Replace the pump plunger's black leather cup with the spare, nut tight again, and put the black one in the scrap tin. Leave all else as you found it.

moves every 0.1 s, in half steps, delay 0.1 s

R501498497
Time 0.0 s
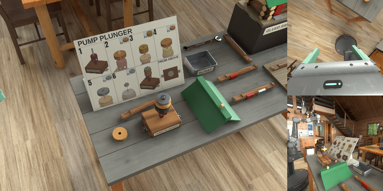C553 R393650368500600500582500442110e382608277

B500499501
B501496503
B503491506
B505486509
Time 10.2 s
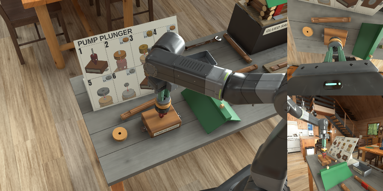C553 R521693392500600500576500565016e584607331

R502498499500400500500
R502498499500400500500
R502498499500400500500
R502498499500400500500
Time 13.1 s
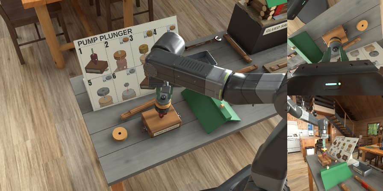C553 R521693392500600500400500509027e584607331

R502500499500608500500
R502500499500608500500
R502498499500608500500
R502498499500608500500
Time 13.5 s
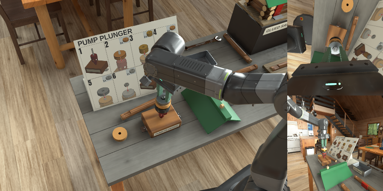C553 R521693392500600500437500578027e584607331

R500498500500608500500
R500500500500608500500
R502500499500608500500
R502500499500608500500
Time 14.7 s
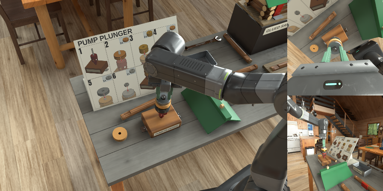C553 R521693392500600500598500483027e584607331

R502500499500608500500
R502500499502606499500
R502498499502606499500
R502498499500600500500
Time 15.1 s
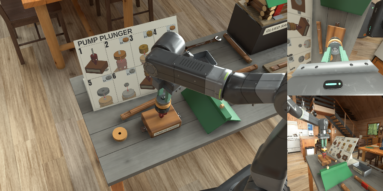C553 R521693392500600500556500417027e584607331

R500500500501564502500
R500500500501524502500
hold
R502498499500500500473
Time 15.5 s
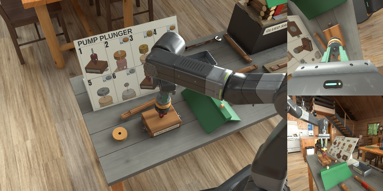C553 R521693392500600500511500401027e584607331

hold
hold
hold
hold
hold
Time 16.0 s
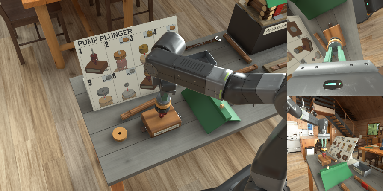C553 R521693393500600500511500401016e584607331

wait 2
R502500499500454500500
R502500499500410500500
R501500497500394500500
R501500497500392500500
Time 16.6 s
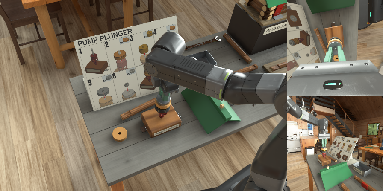C553 R521693393500600500542500409016e584607331

R501500497500392500500
R501500497500392500500
R503500496499392498500
R503500496499392498500
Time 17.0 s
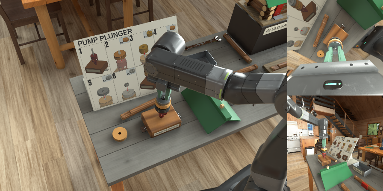C553 R521693393500600500595500467016e584607331

R503500496500392500500
R503500496500392500500
R503500496499392498500
R504500498499392498500
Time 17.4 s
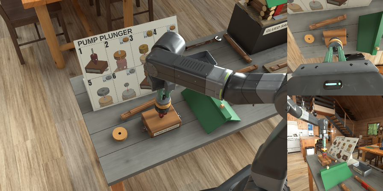C553 R520693393500600500589500546016e584607331

R504500498499392498500
R504500498499392498500
R504500498500392500500
R504500498500392500500
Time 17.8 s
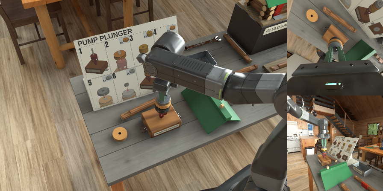C553 R520693393500600500529500596016e584607331

R504500498500392500500
R504500498500392500500
R504500498500392500500
R504500498502392499500
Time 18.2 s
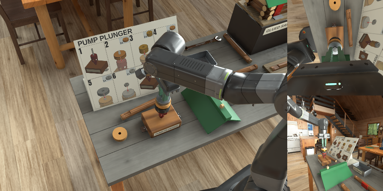C553 R520693392500600500451500587016e584607331

R504500500502392499500
R504500500500392500500
R504500500500394500500
R503500501500394500500
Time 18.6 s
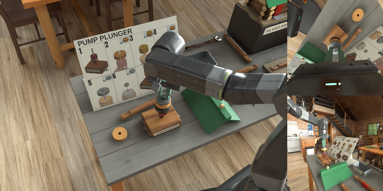C553 R520693392500600500403500525016e584607331

R503500501500392500500
R503500501500398500515
R502500499500436500511
hold
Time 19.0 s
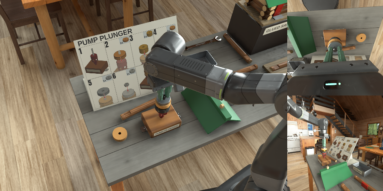C553 R521692392500600500414500449016e584607331

hold
R502500499500500500500
hold
hold
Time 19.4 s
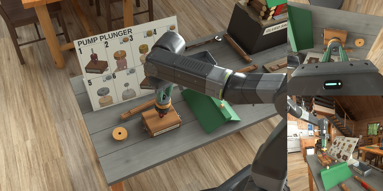C553 R521693392500600500420500441027e584607331

hold
R502498499500544500500
R502498499500590500500
R502500499500608500500
R500500500500608500500
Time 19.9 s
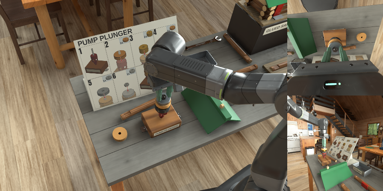C553 R521692392500600500405500469027e584607331

R500500500500608500500
R502498499500608500500
R502498499500608500500
R502498499500608500500
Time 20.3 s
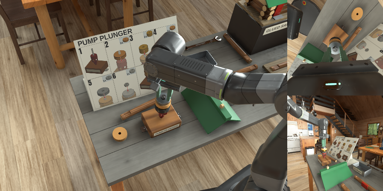C553 R521693392500600500412500547027e584607331

R500500500500608500500
R502500499500608500500
R502500499499608498500
R502498499500606500500
